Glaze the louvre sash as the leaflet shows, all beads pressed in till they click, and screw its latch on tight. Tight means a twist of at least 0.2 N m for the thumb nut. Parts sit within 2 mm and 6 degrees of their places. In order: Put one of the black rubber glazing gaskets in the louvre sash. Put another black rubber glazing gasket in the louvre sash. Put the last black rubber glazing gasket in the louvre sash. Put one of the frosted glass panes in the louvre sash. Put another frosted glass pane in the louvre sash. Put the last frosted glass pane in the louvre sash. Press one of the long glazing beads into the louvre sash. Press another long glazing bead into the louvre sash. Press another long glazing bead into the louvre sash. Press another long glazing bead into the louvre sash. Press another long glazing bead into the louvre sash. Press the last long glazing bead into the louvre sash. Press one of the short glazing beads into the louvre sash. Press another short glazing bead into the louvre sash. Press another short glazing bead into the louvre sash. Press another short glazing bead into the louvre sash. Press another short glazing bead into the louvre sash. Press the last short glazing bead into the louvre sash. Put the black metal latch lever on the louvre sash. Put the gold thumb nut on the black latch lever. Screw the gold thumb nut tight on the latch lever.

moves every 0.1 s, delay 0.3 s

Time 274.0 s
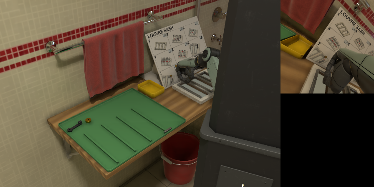C534 R557704582491598515447482583000t523548627i525564629m508554576r486551567e589669467

R499486495t500501500i500500499m500499504r500499504
R497480487t500498501i500503501m500498509r500499507
R492486471499499499500t499496501i499505501m500500508r500497510
R488496457498499499500m500500507r500498508
R486500451497499499500m500500503r500499505
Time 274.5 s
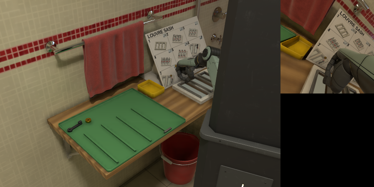C534 R556701581491598515447483583000t523548627i525564630m508554577r486551568e589669467

R486501450497499499500m500500503
R487501450498498499500m500500502
R488501449498498499500m500500502
R488500449497499499500m500500502
R487499449497499499500
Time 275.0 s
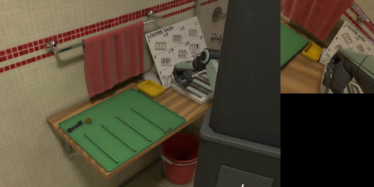C534 R550697559493599512445486583000t522545628i524569631m508553587r486548579e590673450

R486499450497498499500
R486500451497498499500
R486501451497499499500
R486501450497499499500
R486501450498498499500
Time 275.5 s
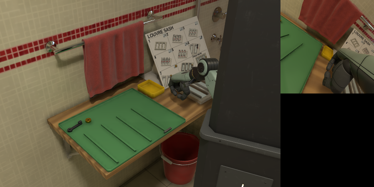C534 R543697531495599509443490582000t522544628i524569631m508553590r486548579e595673429

R486501451498498499500
R487501455497499499500
R490503461497499500500
R494512473498499500500
R497520485
